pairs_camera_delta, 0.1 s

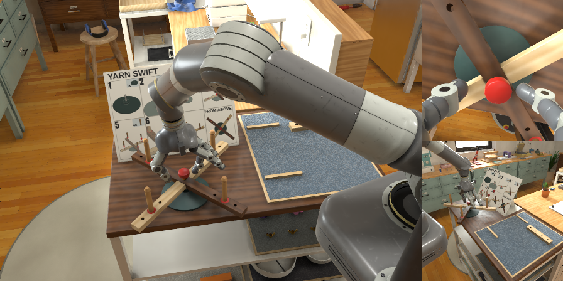R -86 92 1133, 7 76 65, 93 -28 23, 60, tips 0 -43 176, 30 115 165, 0 40 178, -30 114 165. Base. Camera 885, -4 -77 -64

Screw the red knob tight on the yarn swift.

position x=+1 y=+2 z=-3 rotation rx=-0.8 ry=-18.5 rz=-15.3 grip=+3 thumb thumb_x=+0 thumb_y=-1 thumb_z=+0 index index_x=+0 index_y=+9 index_z=-8 middle middle_x=+0 middle_y=+1 middle_z=+0 ring ring_x=+0 ring_y=+9 ring_z=-8 | base forward=+0 left=+0 turn_left=+0.0
